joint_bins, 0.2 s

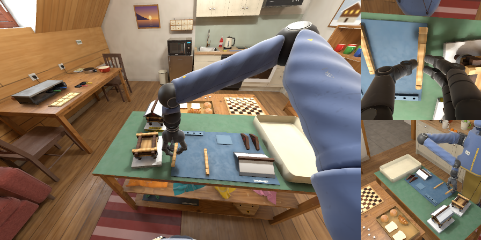R joints 107 14 -108 125 -70 6 112, 536 32 909, 1 0 -100, 5 100 0, 13, tips 0 -19 176, 15 17 178, -15 16 178. Torso joints 652. Base. Camera 142 -29 1480, 76 5 -65, 4 -100 -2

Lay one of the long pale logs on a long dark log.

136 122 135 122 127 140 123 1 128 128 128 128 128 128 128 128 128 128 128 128 128
